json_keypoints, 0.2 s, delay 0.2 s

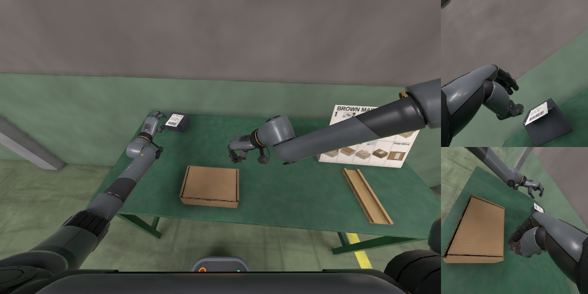R 479 -66 188, 0 0 -100, 50 87 0, 0, tips 16 43 123, 24 51 125, 6 48 123, -13 40 59. L 764 311 153, 85 -17 -50, -49 10 -87, 34, tips 17 -22 123, 26 -72 125, 6 -72 125, -13 -40 67. Base. Head 0 49. Camera 129 0 667, 66 0 -75, 0 -100 0
{"right": {"points": [478.5, -65.8, 308.5, 473.7, -74.9, 188.5, 483.6, -57.6, 188.5], "thumb": [16.4, 43.2, 122.6], "index": [23.8, 51.3, 124.6], "middle": [5.6, 47.9, 123.0], "ring": [-13.3, 40.2, 58.8]}, "left": {"points": [662.3, 332.0, 213.2, 750.9, 314.1, 129.8, 777.3, 308.6, 176.4], "thumb": [17.1, -21.6, 123.3], "index": [25.8, -72.1, 124.7], "middle": [5.6, -71.9, 125.1], "ring": [-13.1, -40.1, 66.9]}, "base": [0.0, 0.0, 0.000], "head": [-0.002, 0.852]}

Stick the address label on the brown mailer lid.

{"right": {"points": [478.5, -65.9, 304.2, 473.7, -75.0, 184.2, 483.7, -57.6, 184.1], "thumb": [20.5, 65.8, 112.0], "index": [22.8, 38.2, 118.7], "middle": [5.6, 39.8, 118.3], "ring": [-13.4, 42.3, 56.7]}, "left": {"points": [662.3, 331.8, 208.9, 750.7, 313.9, 125.3, 777.4, 308.4, 172.3], "thumb": [16.6, -21.1, 123.4], "index": [25.7, -72.7, 124.4], "ring": [-13.1, -40.1, 67.2]}, "head": [-0.005, 0.854]}
